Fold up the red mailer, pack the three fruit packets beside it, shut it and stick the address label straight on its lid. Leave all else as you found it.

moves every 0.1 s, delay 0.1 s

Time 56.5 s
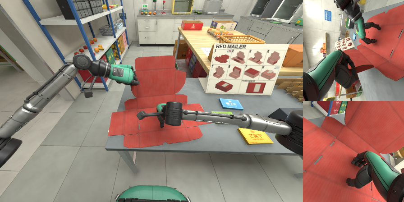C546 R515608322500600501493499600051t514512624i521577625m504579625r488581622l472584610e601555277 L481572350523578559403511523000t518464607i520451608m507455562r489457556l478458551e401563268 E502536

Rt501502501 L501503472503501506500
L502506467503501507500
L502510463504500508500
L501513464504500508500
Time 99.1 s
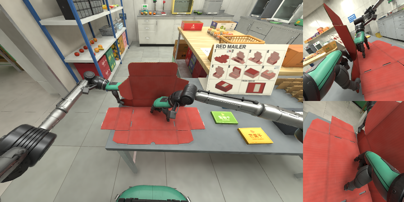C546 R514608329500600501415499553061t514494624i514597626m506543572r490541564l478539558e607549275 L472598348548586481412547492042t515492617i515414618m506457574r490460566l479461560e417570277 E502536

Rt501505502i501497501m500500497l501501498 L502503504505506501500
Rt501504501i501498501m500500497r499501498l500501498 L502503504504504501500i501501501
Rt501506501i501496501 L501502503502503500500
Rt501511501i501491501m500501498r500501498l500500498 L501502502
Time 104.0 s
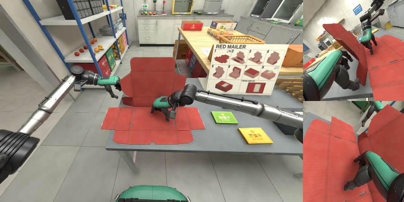C546 R514608330499600501415499553060t514494625i514593627m506545563r490543556l478541551e607549275 L462589352545589500413544479041t514492617i515415618m506457574r490460566l479461560e408568271 E502536

Rt502522502i502485501 L487491495502495500500
Ri502485501
Rt502521502i502486501
Rt501520502i501488501
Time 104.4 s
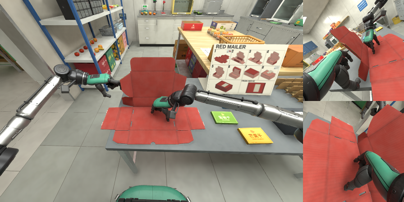C546 R514608330499600501415499553060t514493624i514593627m506545563r490543556l478541551e607549275 L456584349544589507414544474041t515492617i515415618m506457574r490460566l479461560e400567263 E502536

Rt501519502 L500501502
Rt501518502i501489501
Rt501517503i501490501
Rt501516503i501491501 L500501503
Ri501492501
Rt501517502i501491501
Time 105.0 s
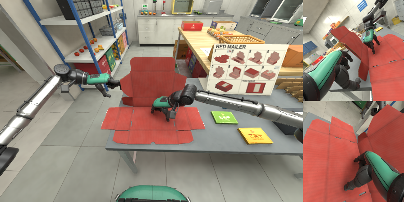C546 R514608330499600501415499553060t514494624i514592627m506545563r490543556l478541551e607549275 L456584349544589506414545474041t515492617i515415618m506457574r490460566l479461560e400567263 E502536

Rt502520502i502487501
Rt502522502i502485501 L500502502
R505522498
Rt501521502i501487501e498503496 L500503502e501495499
Rt501520502i501488501e497499495 Le503492498
R505523497t501519502i501489501e496496495 Le505489498
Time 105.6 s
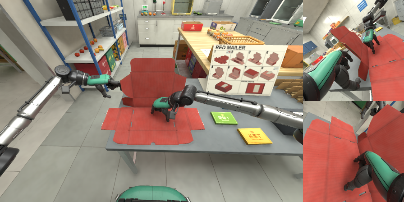C546 R514610330499600501415499553060t514493624i514592627m506545563r490543556l478541551e607550276 L456586350545589506414545474041t515492617i515415618m506457574r490460566l479461560e400568264 E502536

Rt501518503i501490501e495496494 Le506488498
Rt501517503i501491501e494494494 Le506486497
Rt501516503i501492501e493493494 Le507484498
Rt501517502i501491501e492493494 Le508483498
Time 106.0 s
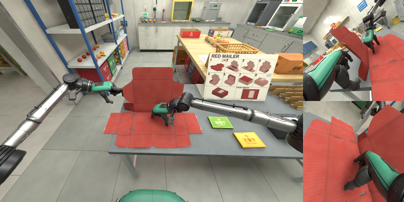C544 R514617333499600501415499553060t514493624i514592627m506545563r490543556l478541551e605552277 L456593353545589507414545474041t515492617i515415618m506457574r490460566l479461560e402570266 E502536

Rt502520502i502488501e491492494 Le509483498
Rt502522502i502486501e491492494 L501503502e509483498
Re490493494 Le509482499
R505522497t501521502i501487501e490493494 Le509481500
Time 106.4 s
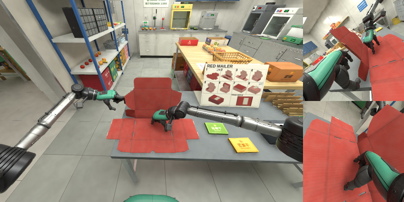C541 R514628338499600501415499553060t514493624i515592627m506545563r490543556l478541551e602558280 L456605357545589506414545474041t515492617i515415618m506457574r490460566l479461560e406574270 E502536

Rt501520503i501489501e490494495 L500502503e509482500
Rt501519503e491495495 Le508485500
Rt501518503i501490501e492497496 L500501502e507487500
Rt501519502e493499496 Le505490500
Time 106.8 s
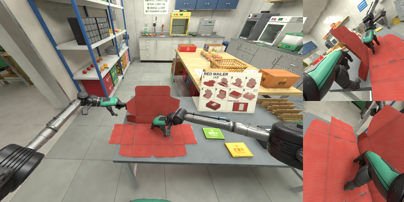C540 R514637341499600501415498553059t514494624i514591627m506545563r490543556l478541551e599560282 L456613360545589506414545474041t515492617i515415618m506457574r490460566l479461560e410575273 E502536

R506521496t501521502i501488501e494501496 Le504492500
Rt501523502i501486501e496503497
Rt501522502i501487501 L501501503
R506522496t501521503i501488501
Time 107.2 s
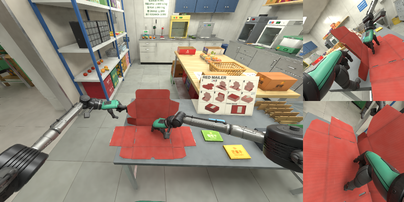C539 R514641343499600501415498553059t514493624i514591627m506545563r490543556l478541551e597562283 L456617362545589506414545474041t515492617i515415618m506457574r490460566l479461560e412576274 E502536

Rt501520503i501489501
Rt501519503i501490501
Rt501520502i501489501
E500504
E499519
E498537
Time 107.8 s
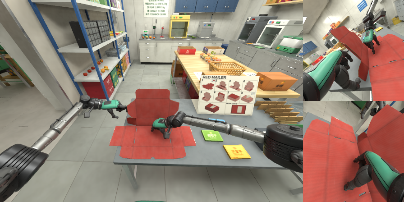C539 R514641343499600501415498553059t514493624i514591627m506545563r490543556l478541551e597562283 L457617362544589507414545474041t515492617i515415618m506457574r490460566l479461560e412576274 E502536

E498546
E498537
hold
hold
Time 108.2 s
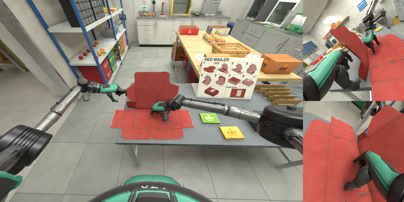C548 R513638345499600501415498553059t514493624i514591627m506545563r490543556l478541551e597559286 L456614364544589507414545474041t515492617i515415618m506457574r490460566l479461560e411572276 E501545

hold
hold
hold
hold
L499504500495494500500
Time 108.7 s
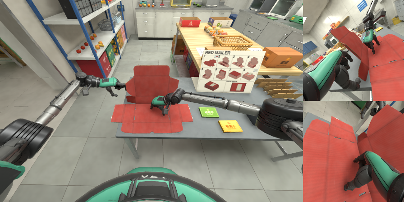C550 R513637345499600501415498552059t514493624i514591627m506545563r490543556l478541551e596558287 L455613364544589507415545473041t515492617i515415618m506457574r490460566l479461560e411572276 E501547

L497507497491489499500
Rt501518503i501491501 L496509496489487499500
L496509496489487499500
Ri501492501 L497509497489486499500
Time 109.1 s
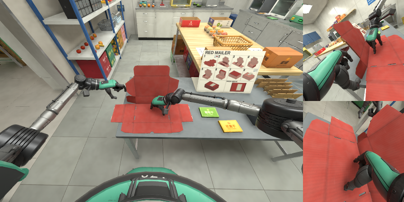C550 R513637346499600501415498552059t514493624i514591627m506545563r490543556l478541551e597558287 L454615362544590502420541455041t515492617i515415618m506457574r490460566l479461560e408573272 E501547

Rt501519502i501490501 L496509497489486499500
Rt501521502i501487501 L496508496490487499500
Rt501523502i501486501 L496508496490487499500
Rt501522503i501487501 L497509496489487499500
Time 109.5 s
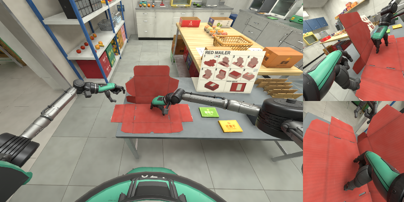C550 R513637345499600501415498552059t514493624i514591627m506545563r490543556l478541551e596558287 L452618359546589498432534435041t515492617i515415618m506457574r490460566l479461560e404574266 E501547

Rt501521503i501488501 L496509496489487499500
L496508496489487499500
Rt501521502i501488501 L496509496489487499500
Rt501522502i501487501 L497509496490487499500e490494491
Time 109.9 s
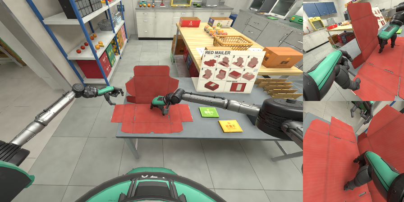C550 R513637345499600501415498552059t514494625i514591627m506545563r490543556l478541551e597558287 L451621356548587493447523418041t515492617i515415618m506457574r490460566l479461560e400574261 E501547

Rt501523502i501486501 L498510496490487499500e490494491
L502511498491486497500e494498492
Rt501522503i501487501 L508514500493486496500e498502493
Rt501521503i501488501 L511514501494486495500
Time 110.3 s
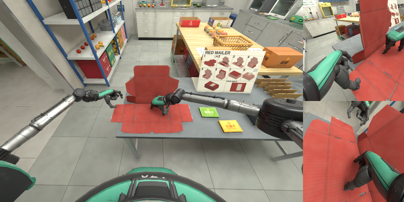C550 R513637345499600501415498552059t514494624i514591627m506545563r490543556l478541551e597558287 L451625354553584492465512407041t515492617i515415618m506457574r490460566l479461560e397572257 E501547

Ri501489501 L512514501494486495500
Rt501521502i501488501 L512514501494486495500
Rt501522502i501487501 L511514501494486496500
Rt501523502i501486501 L511514501494486496500
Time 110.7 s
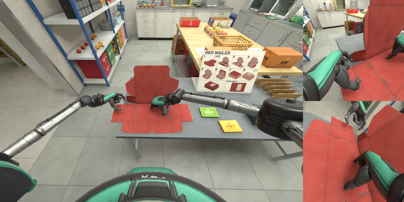C550 R513637345499600501415498552059t514494625i514591627m506545563r490543556l478541551e596558287 L456631353561580496486506401041t515492617i515415618m506457574r490460566l479461560e397574255 E501547

L511514502494487496500
Rt501522502i501487501 L511513505496492497500
L509512508
R506522497t501520502i501488501 L505507507
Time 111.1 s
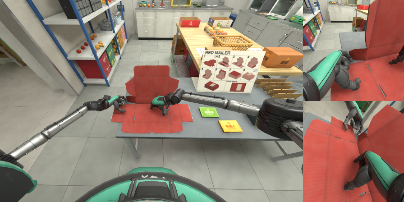C550 R513637345499600501415499552059t514494624i514591627m506545563r490543556l478541551e596558287 L460635354564576500501500400041t515492617i515415618m506457574r490460566l479461560e399576254 E501547

Ri501489501
Rt501519503i501490501
Rt501518503i501491501
Ri501492501
Rt501519502i501490501
Rt501522502i501488501 L501502503
Rt501523502i501486501 L501503503
